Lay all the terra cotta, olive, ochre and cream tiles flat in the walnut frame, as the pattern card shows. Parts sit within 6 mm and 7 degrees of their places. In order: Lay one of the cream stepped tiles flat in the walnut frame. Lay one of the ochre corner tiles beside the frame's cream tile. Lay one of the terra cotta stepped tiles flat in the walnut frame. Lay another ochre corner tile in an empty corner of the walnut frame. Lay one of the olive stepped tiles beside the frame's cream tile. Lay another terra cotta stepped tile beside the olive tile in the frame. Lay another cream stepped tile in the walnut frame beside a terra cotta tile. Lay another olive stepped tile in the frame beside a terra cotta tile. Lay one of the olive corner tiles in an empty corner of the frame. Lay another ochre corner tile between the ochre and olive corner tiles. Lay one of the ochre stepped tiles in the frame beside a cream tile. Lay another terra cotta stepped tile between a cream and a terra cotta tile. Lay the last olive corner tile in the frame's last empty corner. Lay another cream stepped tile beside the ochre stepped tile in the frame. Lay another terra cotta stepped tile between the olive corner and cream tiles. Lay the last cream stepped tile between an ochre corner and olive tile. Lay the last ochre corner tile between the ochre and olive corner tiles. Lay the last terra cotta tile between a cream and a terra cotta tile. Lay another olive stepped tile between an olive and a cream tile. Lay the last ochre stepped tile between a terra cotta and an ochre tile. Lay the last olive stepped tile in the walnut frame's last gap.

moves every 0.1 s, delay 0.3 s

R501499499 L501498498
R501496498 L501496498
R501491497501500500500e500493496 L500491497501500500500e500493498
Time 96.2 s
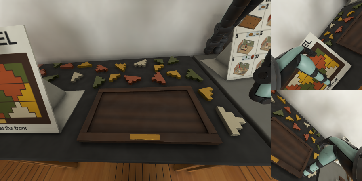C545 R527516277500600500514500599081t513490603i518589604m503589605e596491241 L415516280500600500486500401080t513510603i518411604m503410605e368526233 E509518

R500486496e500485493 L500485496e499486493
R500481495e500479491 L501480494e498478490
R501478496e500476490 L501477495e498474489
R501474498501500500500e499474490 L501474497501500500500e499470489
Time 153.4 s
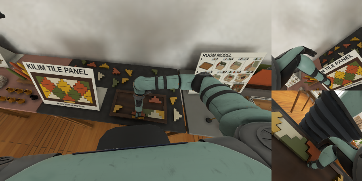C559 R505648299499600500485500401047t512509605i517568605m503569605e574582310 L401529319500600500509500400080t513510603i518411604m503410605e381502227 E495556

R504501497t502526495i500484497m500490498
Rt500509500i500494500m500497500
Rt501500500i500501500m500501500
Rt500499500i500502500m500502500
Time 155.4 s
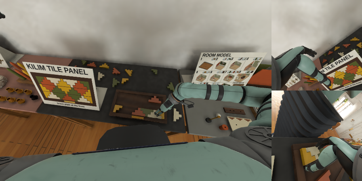C559 R544641296500600500410500457065t513500604i518578605m504578605e621568282 L400529319500600500509500400080t513510603i518411604m503410605e380502227 E495556

R538509497500527500500
R529509498500520500500
R519506499500514499500
R509503499500507499500
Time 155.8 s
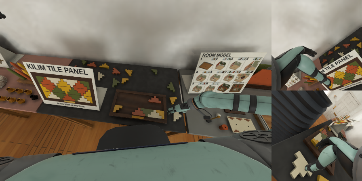C559 R565643295500600500400500504065t513500604i518578605m504578605e632554264 L400529320500600500509500400080t513510603i518411604m503410605e380502228 E495556

hold
R500499499
R500498499
hold
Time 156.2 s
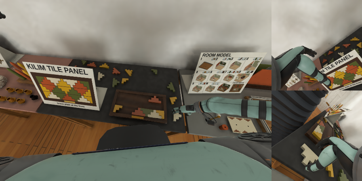C559 R572646295500600500402500522065t513500604i518578605m504578605e633550259 L400529320500600500509500400080t513510603i518411604m503410605e381502228 E495556

R499500499
R498508500
R497516500501501501500
R498517499
R500512499500500500500t500504500i500497500m500498500
R500506499t500509500i500491500m500492500
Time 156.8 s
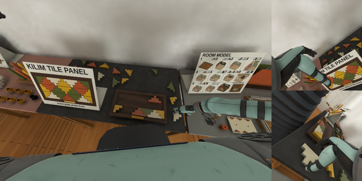C559 R571647295500600500402500522065t513500604i518578605m504578605e633552259 L400529320500600500509500400080t513510603i518411604m503410605e381502228 E495556

R500503499t500513500i500488500m500488500
Rt500513500i500488500m500488500
R500500500t500499500i500491500m500488500
R500499500t500507500i500496500m500499499
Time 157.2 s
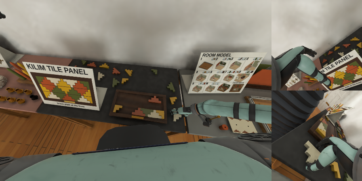C559 R571653295499600500402500522060t513503604i518575605m504576606e632557259 L400529320500600500509500400080t513510603i518411604m503410605e380502228 E495556

R500497499t501521497i499490498m500496498
R501493499t502536493i499484497m500495498
R500489500t503536491i499481496m500491497
R499488500t503535491i500477495m500487497
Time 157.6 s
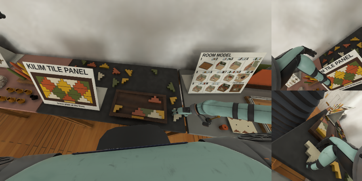C559 R571654295500600500402500522050t513505604i518567606m504567606e633558260 L400529320500600500509500400080t513510603i518411604m503410605e381502228 E495556

R498487501t503534491
R496483503500501500500
R494480505500502500500
R491480508500504500500
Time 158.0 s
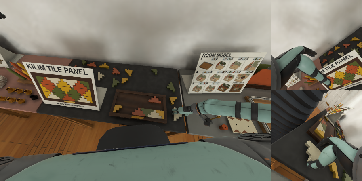C559 R571651295500600500402500522047t513510604i517569605m504570605e633555259 L400529320500600500509500400080t513510603i518411604m503410605e380502228 E495556

R487484511500506500500
R483490515500508500500
R479495517500509500500
R477498517500511500500
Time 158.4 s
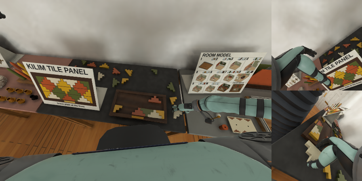C559 R568643298500600500403500526047t513510605i518569605m504569605e633550260 L400529320500600500509500400080t513510603i518411604m503410605e381502228 E495556

R477499517500513500500
R477498516501515500500
R477498515501516500500
R476498514501518501500
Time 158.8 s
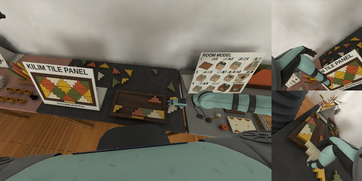C559 R560641305500600499408501538047t513509605i518569605m504569605e631556264 L400529320500600500509500400080t513510603i518411604m503410605e381502228 E495556

R475499514500521500500
R475499514500523500500
R475498513501524500500
R474498511501526500500
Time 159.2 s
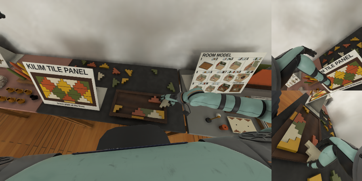C559 R549641312500600500419500559047t513509605i518569605m504569605e628570266 L400529320500600500509500400080t513510603i518411604m503410605e381502228 E495556

R473498510501528500500
R473500509501529500500
R474502509500530499500
R476503507500530499500
